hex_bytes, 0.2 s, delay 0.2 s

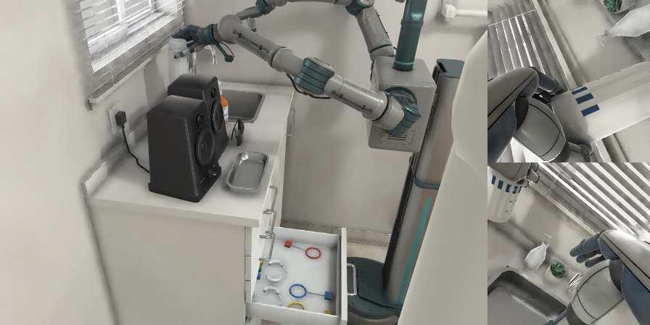R -18 433 1581, -21 98 -4, -97 -20 16, 93, tips 15 -10 122, 21 103 119, 4 105 123, -13 105 119, -28 102 98. L -228 428 1404, -89 41 -19, 20 -1 -98, 61, tips 16 -10 123, 21 -89 123, 4 -85 123, -12 -98 122, -28 -87 105. Camera 1161, 0 53 85, 100 0 0

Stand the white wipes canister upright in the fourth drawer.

80080080080080080000080080080080080080080080080080080080080080080084989D5238F680186F7FF7F17FC7FD8008008008008008008008008007FC8037FF
